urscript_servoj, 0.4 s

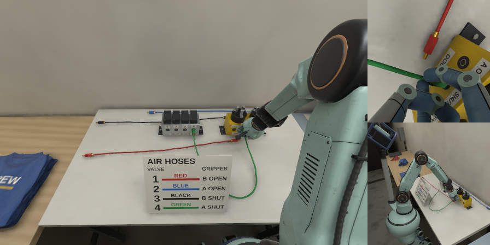R joints 27 23 120 43 12 -55, 447 -208 58, 36 -8 -93, 91 -19 37, 16, tips 0 27 98, 10 -5 139, -8 -5 139. Torso joints 281. Base. Camera 47 193 670, 66 -15 -74, -22 -98 0
servoj([0.4643, 0.4075, 2.0927, 0.7560, 0.2109, -0.9593])
rq_move(227)
set_thumb([0.000, 0.027, 0.098])
set_index([0.010, -0.005, 0.139])
set_middle([-0.008, -0.005, 0.139])
set_torso([0.281])
set_base([0.000, 0.000, 0.0000])

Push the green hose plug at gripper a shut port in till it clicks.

servoj([0.4582, 0.4223, 2.0570, 0.7021, 0.2182, -0.8980])
rq_move(251)
set_thumb([0.000, 0.028, 0.099])
set_index([0.005, 0.004, 0.139])
set_middle([-0.005, 0.002, 0.140])
set_base([0.000, 0.000, 0.0002])
